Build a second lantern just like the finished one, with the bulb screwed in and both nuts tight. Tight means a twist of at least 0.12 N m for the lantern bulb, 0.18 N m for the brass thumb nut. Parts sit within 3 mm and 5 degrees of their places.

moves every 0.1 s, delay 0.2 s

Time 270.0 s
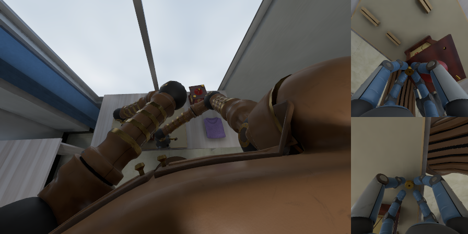C564 R474772309500600500431500427037t500472678i529500679m499528679r472501679e555647341 L418732327500600500496500600020t500518678i519500679m500479678r480500679e497596312

L499500499500520500500
L499501499501523500500i482498490
L500501499501526500500
L500500499500529500500
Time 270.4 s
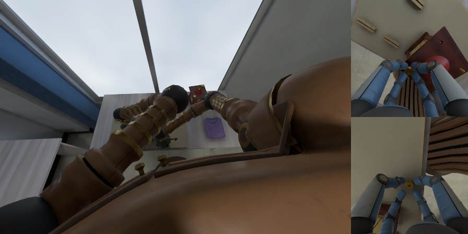C564 R474772309500600500431500427037t500472678i529500679m499528679r472501679e555647341 L418732327500600500518500598020t500518678i519500679m500479678r480500679e500600309

L499501499500530500500
L499501499501531500500
L500501499501532500500
L500501499500532500500
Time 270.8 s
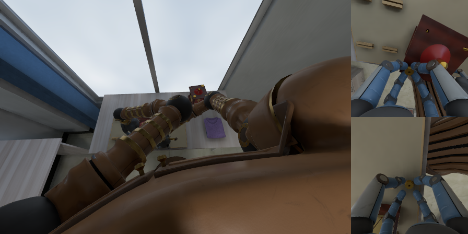C564 R474772309500600500431500427037t500472678i529500679m499528679r472501679e555647341 L418732327500600500557500582020t500518678i519500679m500479678r480500679e504607303

L499500499500533500500
L499501499500533500500
L500501499501532500500
L500501499501532499500
